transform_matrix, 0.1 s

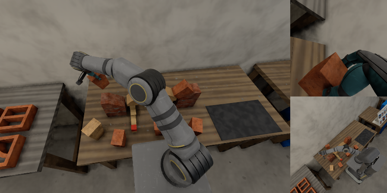R 552 349 251, 16 -36 -92, 80 59 -10, 52, tips 14 7 105, 17 71 106, 3 71 105. Base. Head -8 55. Camera 12 150 773, 57 -8 -82, -14 -99 0
matrix: -0.582 0.798 0.156 0.552 0.718 0.594 -0.363 0.349 -0.382 -0.099 -0.919 0.251; gripper: 0.052; thumb: 0.014 0.007 0.105; index: 0.017 0.071 0.106; middle: 0.003 0.071 0.105
base: 0.000 0.000 0.000
head: -0.141 0.960

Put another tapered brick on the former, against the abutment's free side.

matrix: -0.382 0.913 0.146 0.522 0.738 0.396 -0.547 0.325 -0.557 -0.101 -0.824 0.289; gripper: 0.037; thumb: 0.015 0.041 0.097; index: 0.017 0.048 0.102; middle: 0.003 0.058 0.102
